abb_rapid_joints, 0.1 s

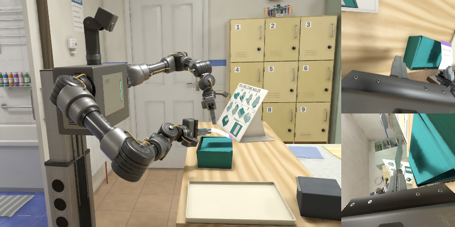R joints 59 31 -95 121 28 -39 -40, 537 25 137, 69 71 -9, -6 -6 -100, 0. L joints 109 50 -111 110 -55 9 -23, 547 256 122, 21 -36 -91, 2 -93 38, 0. Torso joints 753. Base. Camera 664 -1234 472, -22 96 -20, 98 22 -3
T_ROB_R: MoveAbsJ [59.3,30.7,-95.3,121.2,28.0,-39.3,-39.8], vmax, fine, tool0;
T_ROB_R: g_MoveTo 0.1;
T_ROB_L: MoveAbsJ [108.8,49.8,-110.8,110.1,-54.8,8.6,-23.5], vmax, fine, tool0;
T_ROB_L: g_MoveTo 0.0;
Set_torso [753.5];
Set_base [0.0,0.0,0.0];

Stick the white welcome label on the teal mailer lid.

T_ROB_R: MoveAbsJ [59.0,30.3,-95.4,121.1,28.0,-39.1,-40.1], vmax, fine, tool0;
T_ROB_R: g_MoveTo 0.0;
T_ROB_L: g_MoveTo 1.2;
